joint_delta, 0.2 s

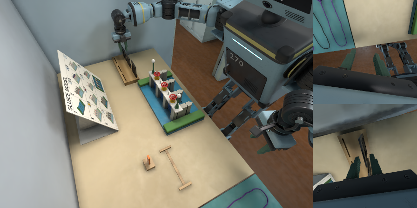R joints 108 60 -84 56 -93 87 -94, 554 -576 109, 0 0 -100, -100 1 0, 27. L joints 119 74 -76 130 102 -103 -145, 363 328 232, -1 0 -100, -39 -92 1, 48. Torso joints 421. Base. Camera 789 382 757, -28 -54 -79, -90 44 1

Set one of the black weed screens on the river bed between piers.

R499499500498500498499500 B500500500
